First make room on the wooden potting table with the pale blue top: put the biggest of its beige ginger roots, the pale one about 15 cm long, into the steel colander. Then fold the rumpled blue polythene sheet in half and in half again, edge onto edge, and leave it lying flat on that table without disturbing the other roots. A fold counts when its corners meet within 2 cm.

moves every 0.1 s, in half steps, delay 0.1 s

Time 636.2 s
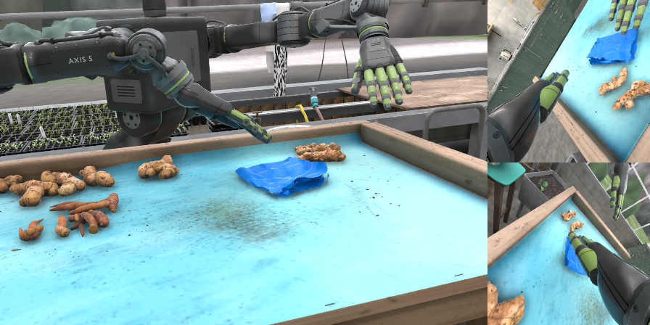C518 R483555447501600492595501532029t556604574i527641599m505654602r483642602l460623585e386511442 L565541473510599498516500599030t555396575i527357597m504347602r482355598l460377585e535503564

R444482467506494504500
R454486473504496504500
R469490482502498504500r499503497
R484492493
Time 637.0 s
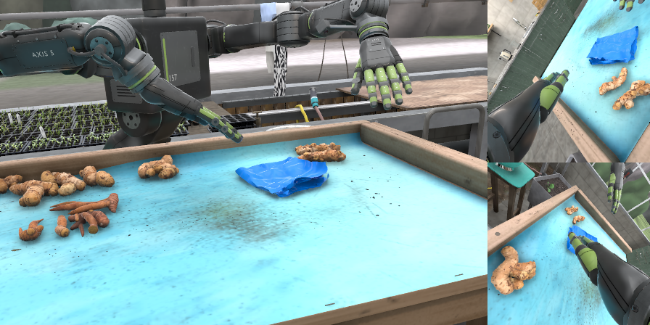C518 R470552439498600496594503535029t556604574i527641599m505654602r483643600l460623585e376506447 L565541473510599498516500599030t555396575i527357597m504347602r482355598l460377585e535503564

Rt502498501i498498503r500502497
Rt502498501i497498503
Rt502498501i497494505
Rt502498500i500494506r500502497
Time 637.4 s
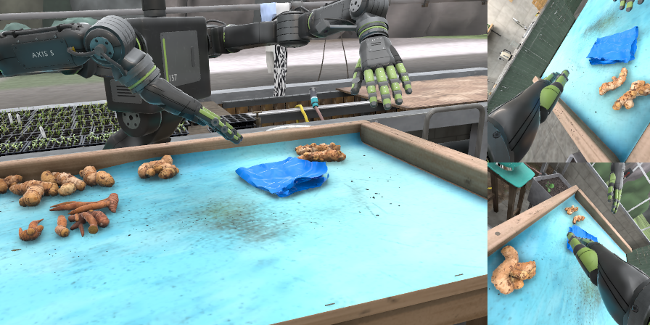C518 R470552439498600496594503535030t558602575i524639602m505654602r483642601l460623585e376506447 L565541473510599498516500599030t555396575i527357597m504347602r482355598l460377585e535503564

Rt502498500i500494505
Rt502498500i500494505
Rt501498499i500494505r499502497
Rt501498499i500493505
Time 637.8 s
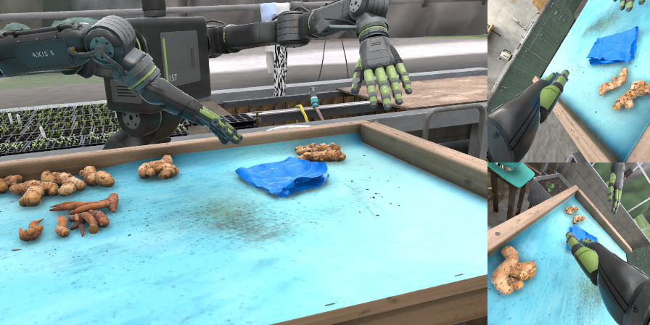C518 R470552439498600496594503535028t561600575i524631609m505654602r483641602l460623585e376506447 L565541473510599498516500599030t555396575i527357597m504347602r482355598l460377585e535503564

Rt502497499i500493504
Rt505496500i499493504r500503497
Rt507495500i499493504
Rt509494500i499493504
